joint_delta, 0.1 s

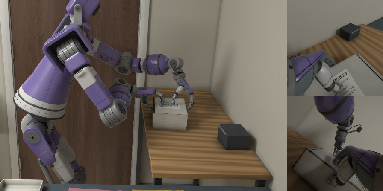R joints 55 22 -78 116 -32 -88 79, 473 14 78, 57 -1 -82, 82 0 57, 51, tips 15 14 124, 21 80 125, 4 79 125, -13 80 122. L joints 77 9 -43 61 51 -78 24, 594 -11 86, -37 -26 -89, -91 29 29, 61, tips 15 -9 124, 21 -85 125, 4 -85 125, -13 -85 122. Torso joints 475. Base. Camera 111 -1710 748, 16 93 -33, 99 -15 6

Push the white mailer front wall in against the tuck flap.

R502502502495499506502485t499508499i500500500r500500500 L499501500502501498500485t500500500i499507500m500504499r500500500 B500500500
